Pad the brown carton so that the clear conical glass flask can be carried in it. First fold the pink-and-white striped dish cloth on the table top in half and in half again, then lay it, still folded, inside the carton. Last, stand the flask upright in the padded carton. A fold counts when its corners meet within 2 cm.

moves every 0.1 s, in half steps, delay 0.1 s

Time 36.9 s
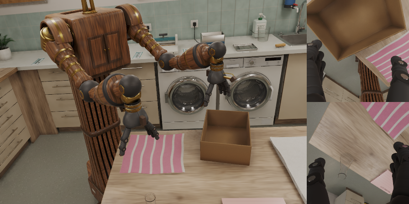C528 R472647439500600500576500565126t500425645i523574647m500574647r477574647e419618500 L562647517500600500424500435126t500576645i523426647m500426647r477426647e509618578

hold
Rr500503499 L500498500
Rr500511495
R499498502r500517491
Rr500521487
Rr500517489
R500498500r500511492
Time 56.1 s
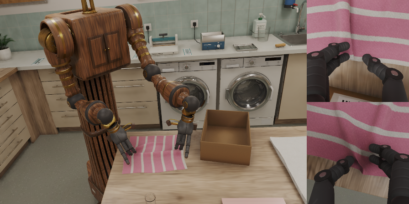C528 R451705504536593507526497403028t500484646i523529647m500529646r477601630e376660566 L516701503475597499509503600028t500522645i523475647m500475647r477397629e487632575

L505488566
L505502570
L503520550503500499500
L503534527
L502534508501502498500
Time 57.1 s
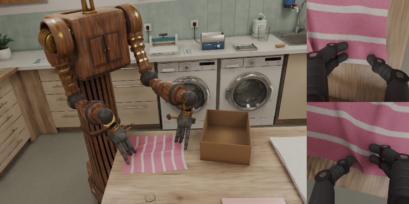C528 R451706504536593507526497403027t500485645i523529647m500529646r477602630e376660566 L518706524477597499509503600035t500526644i523473647m500473647r477398629e480647592

L503504527t500503501
L502502524t500504501
L502482513t500505501
L502464497
L499468462499500502500t500501500
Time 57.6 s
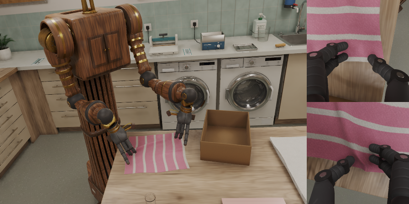C528 R451706504536593507526497403027t500485645i523529647m500529646r477602630e376660566 L518702528477597499509503600039t500530645i523473647m500473647r477398629e479649596

L497484431t500499500
R500508496502500501500 L500494414
R500506496505500503500 L500500414
R500504496505500503500 L498502432
R499504497506500501500t500505500 L497502454
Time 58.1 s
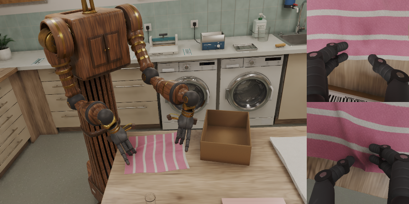C528 R451706504534593510526501403027t500485645i523529647m500529646r477602630e376660564 L518700508476597499509503600038t500529645i523473647m500473647r477398629e485636580

Rt500507500 L497500477499500497500
Rt500509499
Rt500509499
Rt500509499
Rt500508499
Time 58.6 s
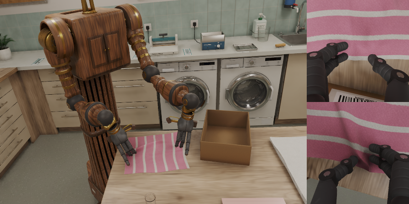C528 R451706504534593512526502403019t500492645i523529647m500529646r477602630e376661562 L517700505477597499509503600038t500529645i523473647m500473647r477398629e485634577

Rt500508499i500490501m500491501
Rt500508499i500492502m500493502
Rt500508498i500491501m500492502
Rt500506499i500489500m500492502
R498504503i500488498m500492502
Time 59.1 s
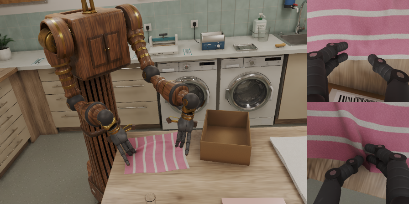C528 R451705503535593511526502403004t500503644i523521648m500525648r477602630e376661562 L517700505477597499509503600038t500529645i523473647m500473647r477398629e485634577

Rm500491501
Rm500491500
Rm500491499
R499508506503500502500i500499500
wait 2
L500506500500492504500
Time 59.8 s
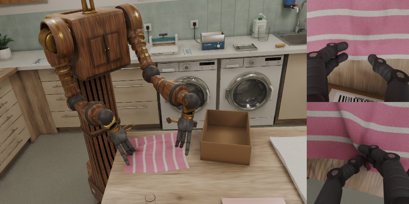C528 R451705503535593510525501403000t500504644i523510647m500522650r477602630e376661563 L517700505477597499509503600038t500529645i523473647m500473647r477398629e485634577

L500512500500484507500
L502516501500486507500
L500520500499490506500
L500522500
L500522500500498500500
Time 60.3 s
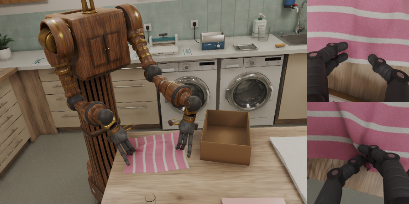C528 R451705503535593510525501403000t500504644i523510647m500522650r477602630e376661563 L517705505472596496498503600038t500529645i523473647m500473647r477398629e488633578

L500514500
hold
hold
hold
Lt500484501r500499499
hold
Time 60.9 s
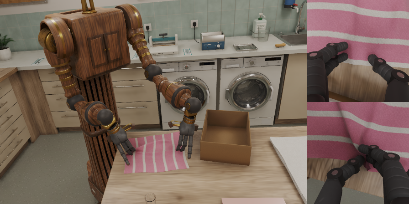C528 R451705503535593510525501403000t500504644i523510647m500521650r477602630e376660563 L517706505472596497498503600037t500528645i523473647m500473647r477398629e489633577

hold
hold
Lt500494499
hold
hold
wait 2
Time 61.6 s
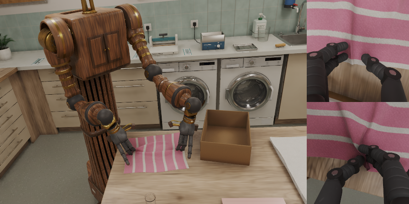C528 R451705503535593510525501403000t500504644i523510647m500521650r477602630e376661563 L517705505472596497498503600024t500515645i523473647m500473647r477397628e488633578

L499506497
hold
L499504497t500495500
Lt500492500
L499504497506500501500t500491499
L499502497511500502500t500491499
L499502497507500500500t500492499
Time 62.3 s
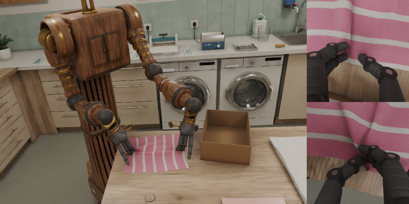C528 R451705503535593510525501403000t500504644i523510647m500521650r477602630e376661563 L517706505472596500498500600017t500508645i523473647m500473647r477397628e489631576

Lt500492499
hold
Lt500495499
Li500509500m500509500
Li500508501m500508502
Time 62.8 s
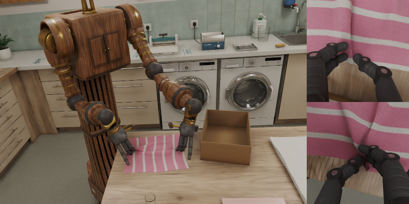C528 R451705503535593510525501403000t500504644i523510647m500521650r477602630e376661563 L517706505472596501498498600007t500499644i523474647m500474647r477397628e490629575

Li500509501m500508502
Li500510500m500508502
Li500510499m500508501
Lm500510500
hold
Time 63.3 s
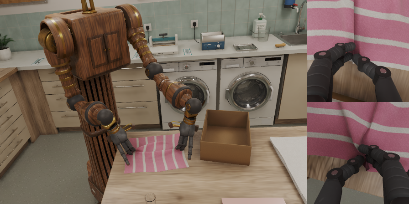C528 R451705503535593510525501403000t500504644i523510647m500521650r477602630e376660563 L517705504472596501498498600000t500498644i523488647m500483649r477397628e490629575

hold
Lm500505499
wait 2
Lt500506501i500495500m500506497
Lt500514500m500499498
Lt500514500m500492498
Lt500513500m500492498
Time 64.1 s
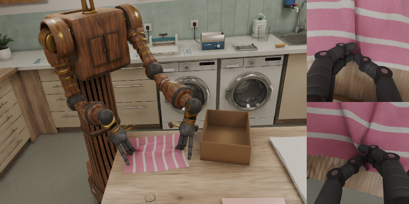C528 R451705503535593510525501403000t500504644i523510647m500521650r477602630e376661563 L517705505472596501498498600001t500505644i523486646m500487648r477397628e490629575

Lt500509501m500492498
Lm500494498
Lm500499500
Lm500503501
Lt500502500m500505501
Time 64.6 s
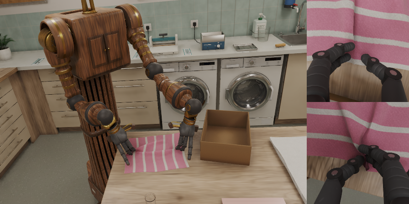C528 R451705503535593510525501403000t500504644i523510647m500521650r477602629e376661563 L517706505472596502498498600019t500515645i523485646m500478645r477397628e490629575

Lm500504501
Lt500501500
hold
Lt500499500m500502500
Lm500503500
L500504500493500500500
L499506502490500501500m500501500
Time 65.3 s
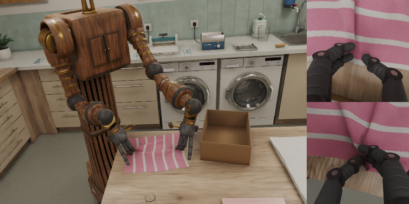C528 R451705503535593510525501403000t500504644i523510647m500520650r477602629e376660563 L517706505472596501498499600014t500516645i523485646m500484647r477397628e489631576

L501506503m500499500
hold
Lt500502501
R499508502 Lt500503502
Lt500488499
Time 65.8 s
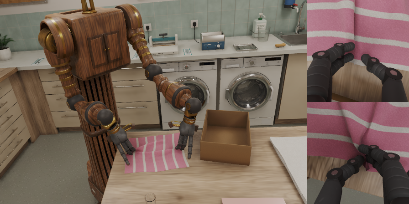C528 R451705503535593511525501403000t500504644i523510647m500521650r477602629e376661563 L517706505471596497498502600014t500516645i523485646m500484647r477397628e489632577

Lt500486499
Lt500486498
hold
Lt500493499
L500504500t500494499m500499500
